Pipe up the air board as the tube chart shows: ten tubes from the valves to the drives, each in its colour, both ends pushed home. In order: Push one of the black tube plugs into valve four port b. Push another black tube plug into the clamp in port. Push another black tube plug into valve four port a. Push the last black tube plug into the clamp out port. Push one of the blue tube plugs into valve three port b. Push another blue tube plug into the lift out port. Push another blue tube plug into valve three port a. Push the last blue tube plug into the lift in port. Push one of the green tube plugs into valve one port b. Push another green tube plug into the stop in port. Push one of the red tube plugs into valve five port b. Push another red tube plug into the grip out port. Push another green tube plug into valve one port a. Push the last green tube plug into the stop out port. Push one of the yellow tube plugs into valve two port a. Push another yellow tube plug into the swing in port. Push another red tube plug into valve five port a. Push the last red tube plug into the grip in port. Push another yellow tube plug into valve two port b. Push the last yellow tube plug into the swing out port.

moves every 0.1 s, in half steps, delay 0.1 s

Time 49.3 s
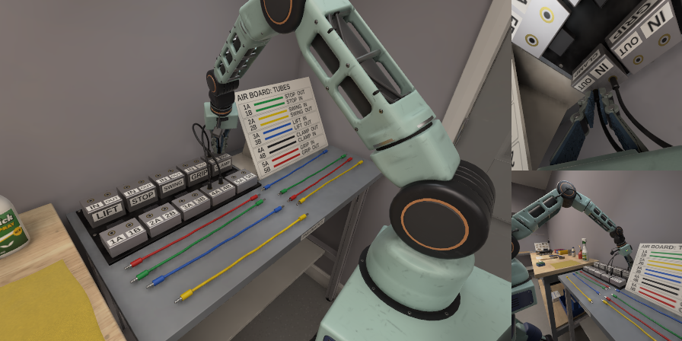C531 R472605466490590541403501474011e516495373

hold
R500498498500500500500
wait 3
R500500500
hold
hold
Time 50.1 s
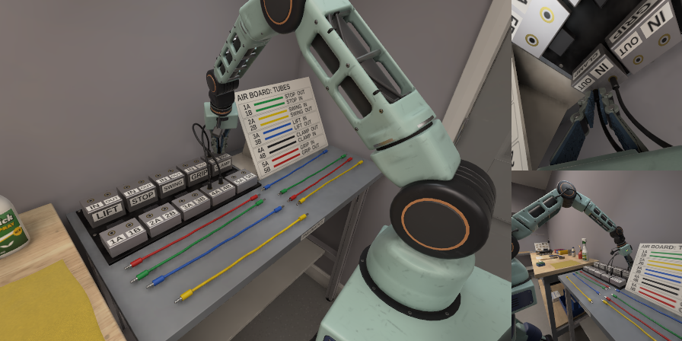C531 R472605466490591541403501474011e516495373

hold
R500500500500500500510
R500500500500500500509
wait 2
R501494496
R506476481
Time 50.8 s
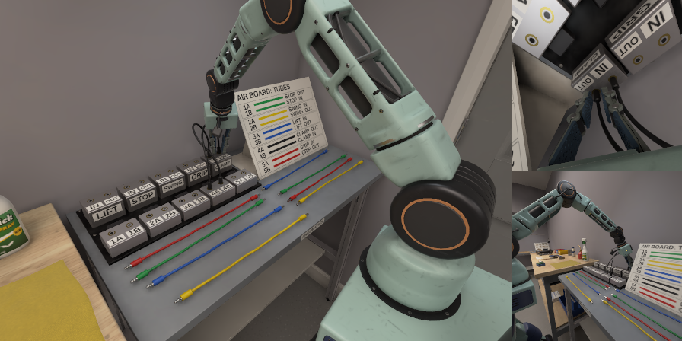C531 R472605466490591541403501474020e516495373

R516454465498502500500
R531438454
R547434449494502499500
R565432451483508494500
R571436457471518493500
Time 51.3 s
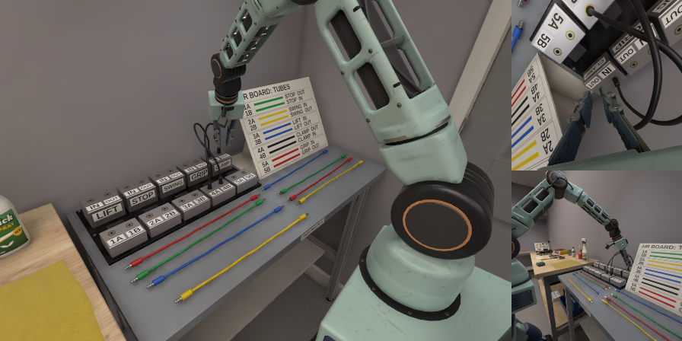C531 R479592457490591540403500475020e523484364

R550452470461528493500
R527468482452536493500
R514488491448538496500
R515504497449538500500
R520516501450538505500
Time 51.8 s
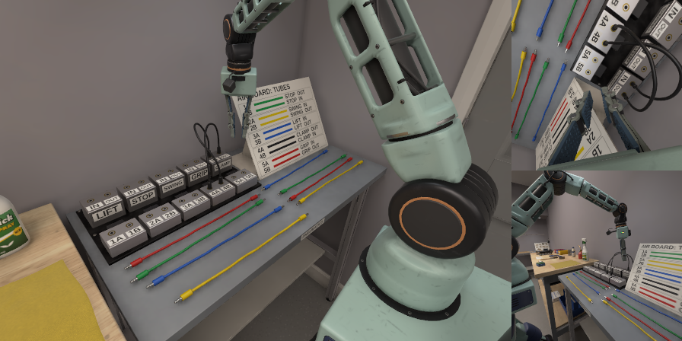C531 R490581449501600505400501502020e527485370

R527528500449540509500
R537542500450538513500
R545550500451538515500
R554558498452538520500
R556562497453538524500
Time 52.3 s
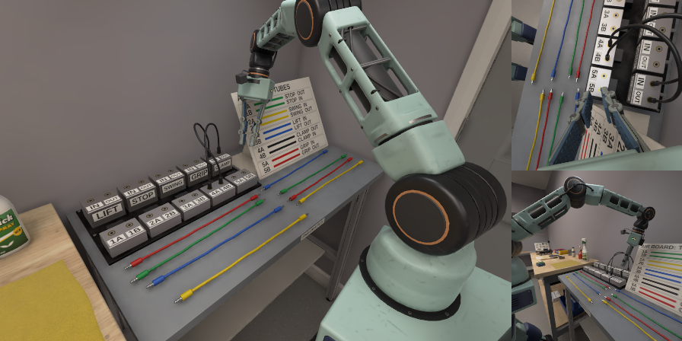C531 R499589448486592462407501537020e532503393

R563564496455538527500
R563562496458536529500
R561560494462536530500
R555554492467534529500
R545542492473530527500
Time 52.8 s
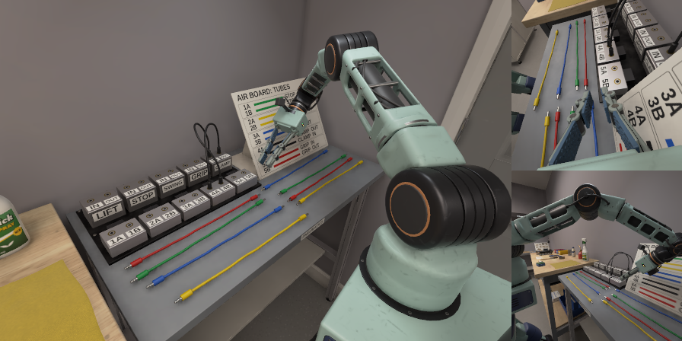C531 R515606447449563441425501566020e553522410

R532530495483522521500
R517516496491512510500
R506504499497502503500
hold
hold
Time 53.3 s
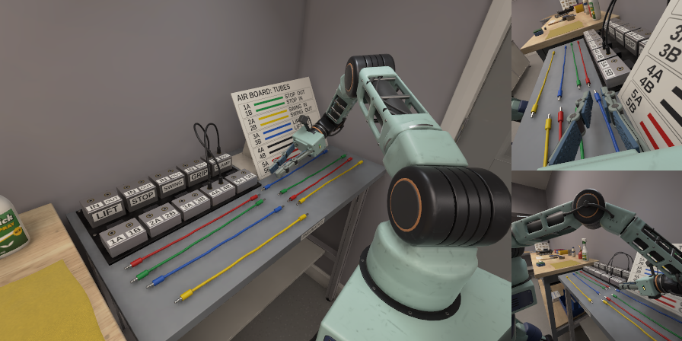C531 R523613445431545443437500577020e565531414

R487514487
R475528476
R476530478
R487524487
R494520490
